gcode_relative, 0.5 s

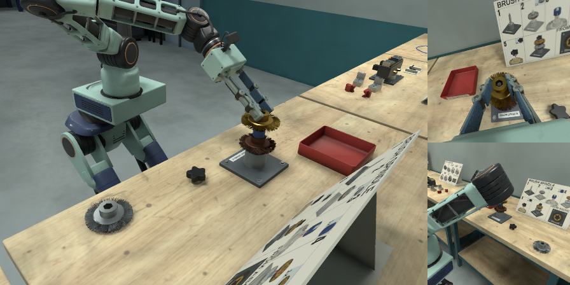R 602 -54 174, 80 -7 -59, -9 -100 0, 36. Base. Camera 884 -724 497, -45 73 -51, 83 55 6

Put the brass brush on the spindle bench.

G91 G1 X11.0 Y-34.5 Z40.5 A-0.3 B-0.3 C-3.6 S27.3
